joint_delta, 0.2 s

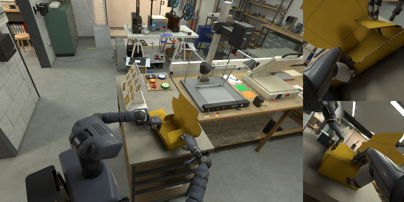R joints 55 17 -45 68 111 -52 -64, 635 45 939, 14 66 -74, 15 72 67, 49, tips 15 14 124, 21 80 126, 4 77 125, -12 80 122, -27 82 110. L joints 41 53 -38 115 42 -67 34, 577 239 910, 20 -5 -98, -96 21 -21, 0, tips 15 -36 123, 21 -48 125, 4 -48 124, -12 -47 122, -28 -49 109. Torso joints 632. Base. Camera 12 -384 1860, 47 62 -63, 83 -56 8

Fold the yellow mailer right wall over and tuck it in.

R501499499498499499500501t500500500i500498500m500502501r500500500l500500500 L504494496494499496497500t506462478i498523487m502512493r500505497l500500500
